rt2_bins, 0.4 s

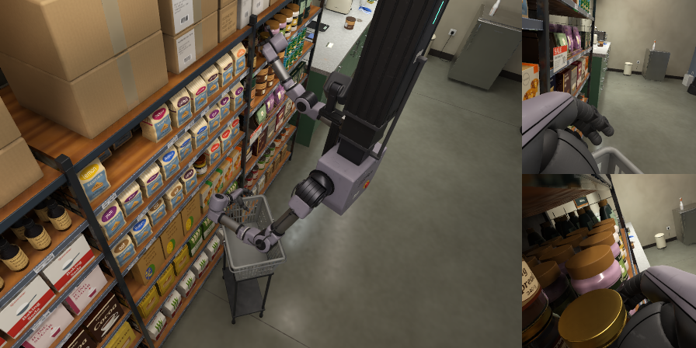R 769 -311 1610, 82 -1 -58, -1 -100 0, 87, tips 15 -4 125, 25 97 126, 5 98 126, -16 100 122, -39 98 106. L 384 184 1022, -52 -47 -71, -56 82 -14, 83, tips 15 2 124, 25 -95 126, 5 -95 126, -15 -96 122, -38 -93 108. Base. Camera -340 1098 2525, 40 -55 -74, -75 -66 8

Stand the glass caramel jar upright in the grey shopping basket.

0 130 128 128 128 128 128 19 128 126 127 128 130 128 128 129 128 128 128 128 128 128 128 128 128 128 128 128 128 37 128 128 128 128 128 128 128 128 128 128 128 128 128 128 128 128 128 128
